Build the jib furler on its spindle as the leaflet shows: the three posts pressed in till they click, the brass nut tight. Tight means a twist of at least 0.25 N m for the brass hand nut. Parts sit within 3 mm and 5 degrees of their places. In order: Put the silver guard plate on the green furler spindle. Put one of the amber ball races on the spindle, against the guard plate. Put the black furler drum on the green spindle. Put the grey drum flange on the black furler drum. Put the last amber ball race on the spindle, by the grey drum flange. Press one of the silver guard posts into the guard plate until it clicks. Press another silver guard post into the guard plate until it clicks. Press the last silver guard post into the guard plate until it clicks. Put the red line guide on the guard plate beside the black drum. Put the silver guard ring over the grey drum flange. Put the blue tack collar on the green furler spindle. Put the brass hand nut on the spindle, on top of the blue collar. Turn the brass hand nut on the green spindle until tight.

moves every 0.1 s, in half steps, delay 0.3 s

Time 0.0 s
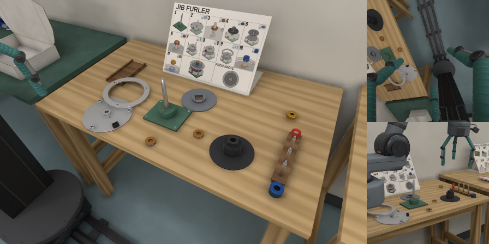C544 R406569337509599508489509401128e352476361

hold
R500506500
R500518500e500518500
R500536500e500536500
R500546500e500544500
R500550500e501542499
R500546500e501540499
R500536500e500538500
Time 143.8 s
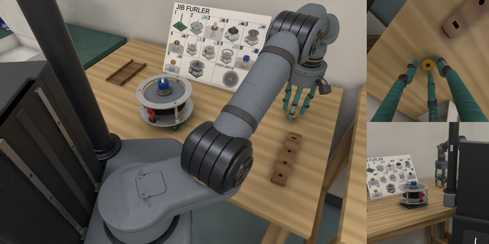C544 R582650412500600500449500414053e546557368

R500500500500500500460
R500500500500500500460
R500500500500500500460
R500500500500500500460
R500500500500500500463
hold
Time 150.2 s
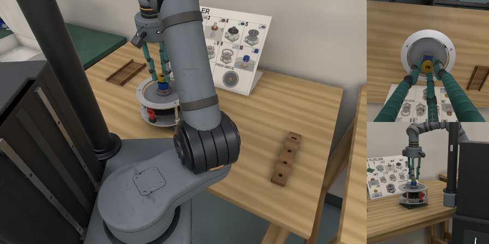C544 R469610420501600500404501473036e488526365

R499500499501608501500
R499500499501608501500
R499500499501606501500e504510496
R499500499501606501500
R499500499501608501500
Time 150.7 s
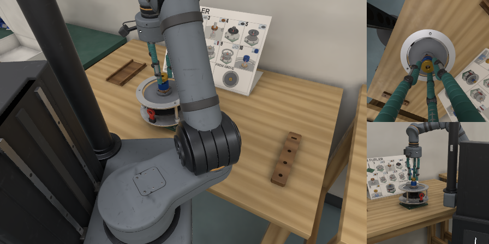C544 R469610420501600499436501577036e488527365

R499500499501610501500
R499500499501608501500
R499500499501608501500
R499500499501602501500
R499500499501562501500
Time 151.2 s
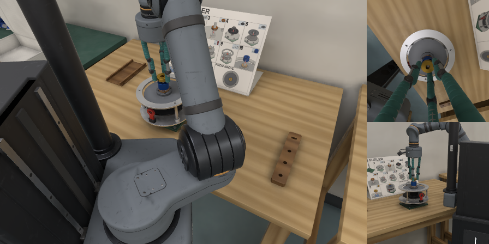C544 R470610420500600500533500594036e488528364

R499500499501520501500
hold
hold
R499500499501500501514
R499500499501500501509
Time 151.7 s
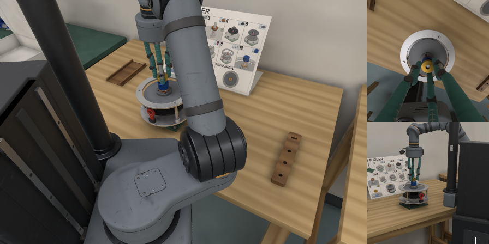C544 R469610420500600500580500560036e488529364

hold
R501500501500498500500
R501500501500492500500
R500500503500456500500
R500500500500416500500
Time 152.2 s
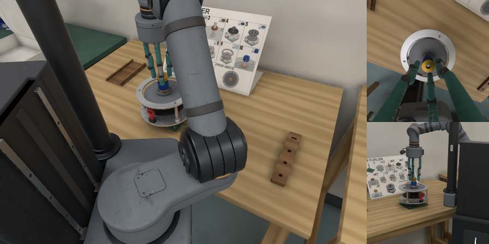C544 R469610419500600500580500559045e488529364

R500500500500400500500
R500500500500398500500
R500500500501396499500
R500500500501398499500
R500500500500398500500
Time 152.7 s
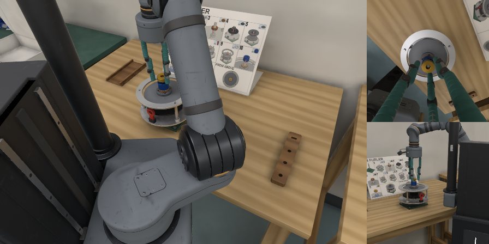C544 R469610420500600500539500592045e488528364

R500500500500396500500
R500500500501396499500
R500500500500398497500
R500500500499398499500
R500500500500396500500
